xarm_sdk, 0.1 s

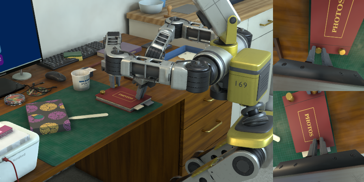R 363 76 41, 34 -5 -94, -15 -99 0, 10. L 515 32 45, 0 0 -100, 28 96 0, 21. Base. Camera -523 1561 843, 47 -78 -41, -86 -51 -1
right.set_servo_cartesian([362.9, 75.7, 41.2, -179.8, -20.1, -8.7])
right.set_gripper_position(78)
left.set_servo_cartesian([515.4, 32.0, 44.9, -179.8, 0.1, 163.8])
left.set_gripper_position(162)
base.move(0.0, 0.0, 0.0)

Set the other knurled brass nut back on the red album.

right.set_servo_cartesian([363.2, 74.8, 37.3, -180.0, -20.0, -8.7])
left.set_servo_cartesian([516.3, 32.1, 42.9, -179.8, 0.1, 140.3])
left.set_gripper_position(0)
base.move(-0.1, 0.0, 0.0)
